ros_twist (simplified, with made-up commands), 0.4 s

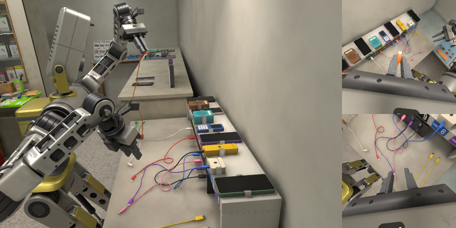R 318 -317 225, 29 37 -88, 79 -61 0, 30. L 375 95 480, 40 -51 -76, -79 -61 0, 11. Base. Camera 393 -988 610, 7 93 -37, 99 -10 -6

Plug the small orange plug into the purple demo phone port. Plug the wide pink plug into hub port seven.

right_twist: {linear: {x: 0.000, y: 0.000, z: 0.000}, angular: {x: 0.00, y: 0.00, z: 0.00}}
right_gripper: {position: 0.030}
left_twist: {linear: {x: 0.046, y: -0.071, z: -0.135}, angular: {x: 0.12, y: 0.09, z: 0.16}}
left_gripper: {position: 0.000}
cmd_vel: {linear: {x: 0.000, y: 0.000}, angular: {z: 0.000}}
